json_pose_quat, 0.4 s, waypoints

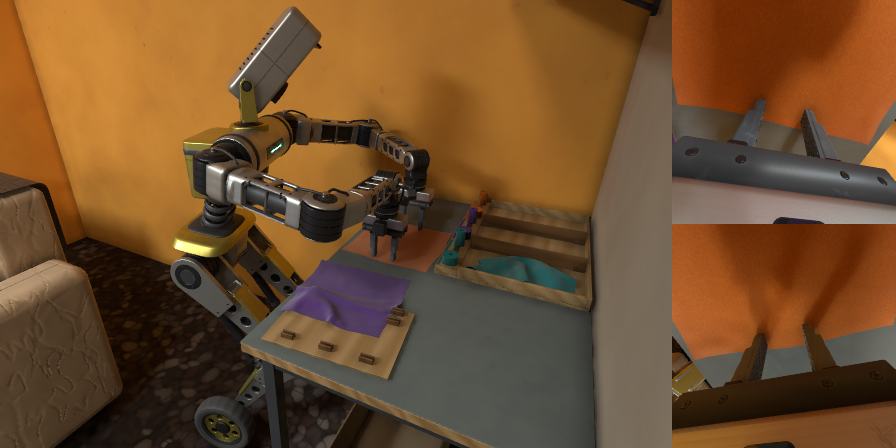R 421 -42 754, 0 0 -100, 97 -25 0, 45. L 481 164 754, 0 0 -100, -97 25 0, 45. Base. Camera 536 -1020 1321, -22 87 -44, 97 24 -1
{"right": {"position": [0.421, -0.042, 0.754], "rotation": [0.001, 0.791, 0.612, -0.001], "gripper": 0.045}, "left": {"position": [0.481, 0.164, 0.754], "rotation": [0.000, 0.613, -0.790, 0.001], "gripper": 0.045}, "base": [0.000, 0.000, 0.000]}

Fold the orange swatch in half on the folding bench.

{"right": {"position": [0.421, -0.042, 0.752], "rotation": [-0.003, 0.791, 0.612, 0.000], "gripper": 0.035}, "left": {"position": [0.481, 0.164, 0.751], "gripper": 0.035}}
